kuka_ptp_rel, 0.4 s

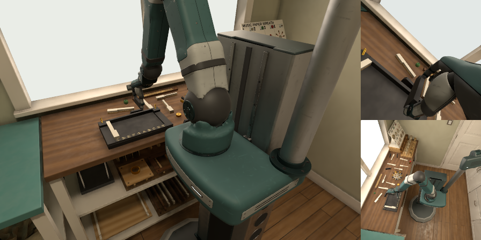R joints 90 22 135 -22 1, 77 -477 133, 1 -14 -99, -1 -99 14, 45, tips 15 6 124, 15 87 125, 6 45 63. Torso joints 648. Base. Camera 348 358 574, -43 -73 -54, -86 51 0

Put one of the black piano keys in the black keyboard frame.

PTP_REL {A1 0.06, A2 0.00, A3 0.00, A4 0.01, A5 -0.02}
GRIP(29.8)
SET_base({forward 75.6, left 0.1, turn_left 0.17})
